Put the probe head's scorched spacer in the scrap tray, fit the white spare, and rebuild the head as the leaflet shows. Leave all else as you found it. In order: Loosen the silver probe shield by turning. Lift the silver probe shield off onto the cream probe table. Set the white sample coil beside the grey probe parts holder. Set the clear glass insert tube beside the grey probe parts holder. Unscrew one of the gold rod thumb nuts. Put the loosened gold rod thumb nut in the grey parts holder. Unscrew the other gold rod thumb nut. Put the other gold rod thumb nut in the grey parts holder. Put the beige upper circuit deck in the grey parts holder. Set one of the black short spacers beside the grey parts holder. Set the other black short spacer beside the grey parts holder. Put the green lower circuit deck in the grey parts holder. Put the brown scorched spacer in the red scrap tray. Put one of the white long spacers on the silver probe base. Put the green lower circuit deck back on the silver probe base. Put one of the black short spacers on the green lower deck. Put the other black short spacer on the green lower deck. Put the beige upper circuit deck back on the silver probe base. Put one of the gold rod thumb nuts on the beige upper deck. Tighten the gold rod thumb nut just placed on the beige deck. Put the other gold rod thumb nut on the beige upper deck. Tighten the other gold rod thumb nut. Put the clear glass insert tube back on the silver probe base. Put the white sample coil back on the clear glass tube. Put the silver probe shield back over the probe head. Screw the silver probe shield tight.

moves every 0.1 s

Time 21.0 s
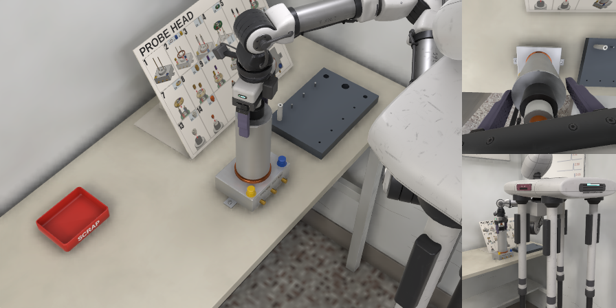C549 R508764501500600500552500585086e595708528

R500500500500560500500e500500500
R500500501500560500500e501498499
R500500501500560500500e500503501
R500500500500560500500e500501501
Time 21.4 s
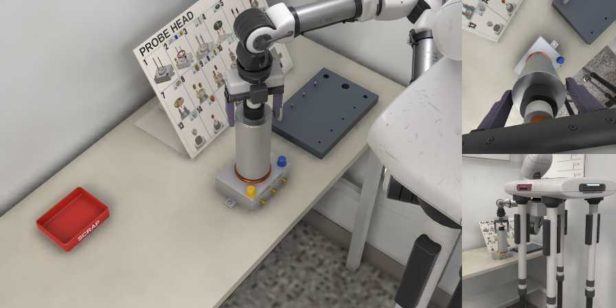C549 R508764502500600500599500514086e595708527

R500500500500560500500e500502501
R501500500500560500500
R501500500500560500500e503484493
R500500500500556500484e501494498
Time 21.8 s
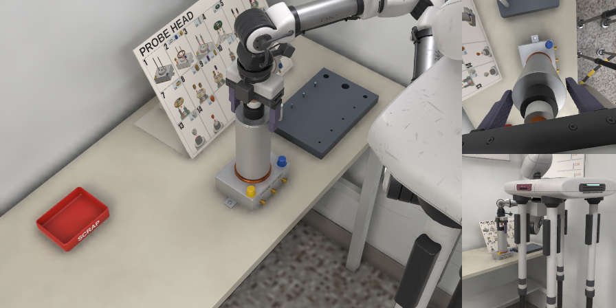C549 R509764502500600500573500432086e596704526

R499500500500537500500
R499500500500516500500e499502501
hold
hold
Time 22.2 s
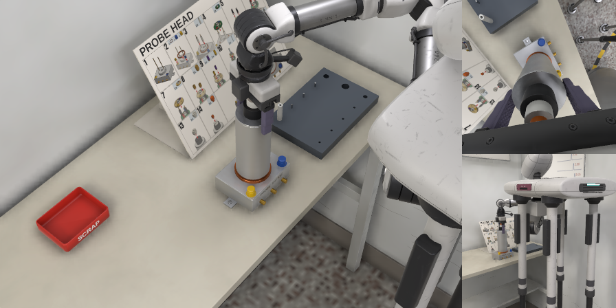C549 R508764502500600500555500417077e595705526

hold
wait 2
R499500501500475500500
R499501501500450500500
R499501501500440500500
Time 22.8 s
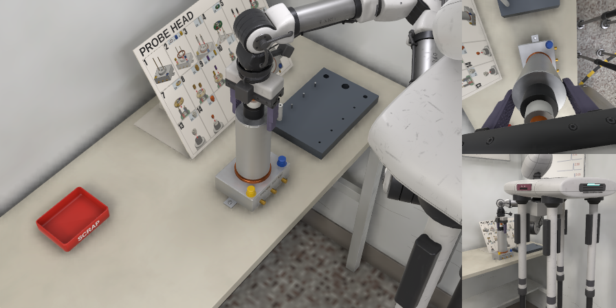C549 R508764502500600500587500450077e595709528

R499501500500439500500e494526509
R500501500500439500500
R500501500500439500500
R501501500499439500500e500508502
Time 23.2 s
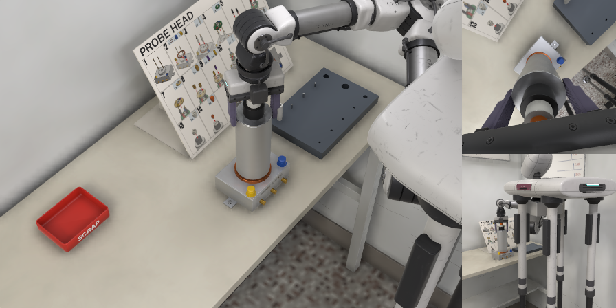C549 R508764502500600501597500526077e592719531

R501501500499439500500
R501501500500439500500e502501500
R501500500500439500500e500502500
R501501500500440500500e502497499
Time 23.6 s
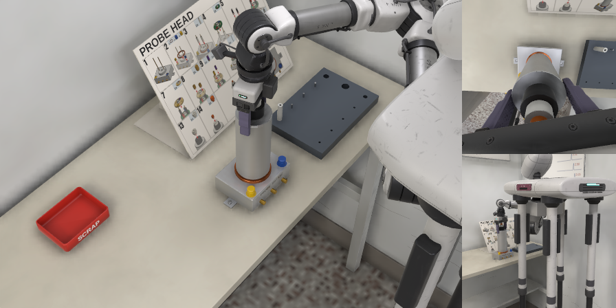C549 R508764501500600500530500596077e592720531

R501501501500440499500e501502501
R502501501500439499500e502497499
R502501501500439499500
R501501501500439499500e501499500
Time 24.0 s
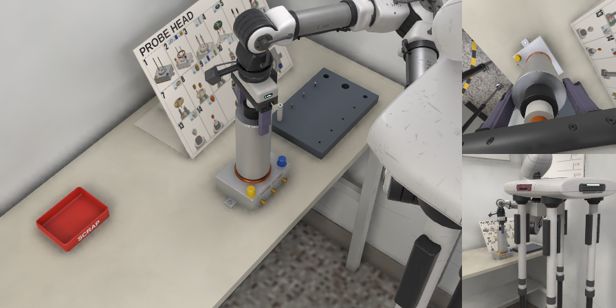C549 R508763501500600500444500583077e592720531

R501501501500440499500e500498500
R501501501500440500500e501496499
R501501502500439500500e500501500
R501501502500439500500e501498499
